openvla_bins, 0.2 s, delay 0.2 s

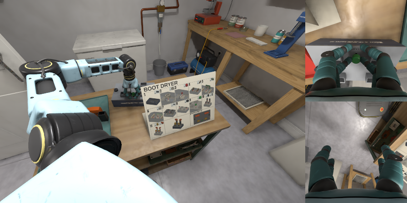R 414 200 210, 0 67 75, -74 -50 45, 112, tips 19 -66 131, 19 66 131, -19 66 131, -19 -66 131. L -124 -41 702, 0 66 75, -100 3 -3, 16, tips 19 16 131, 19 -16 131, -19 -17 131, -19 17 131. Base. Head 42 48. Camera 604, 0 -67 -75

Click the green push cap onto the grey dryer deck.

128 128 128 128 128 128 255 128 128 128 128 128 128 128 128 128 128 128 128 128 128 128 128 128 128 38 128 128 128 128 128 128 128 128 128 128 128 128 128 128 128 128 128
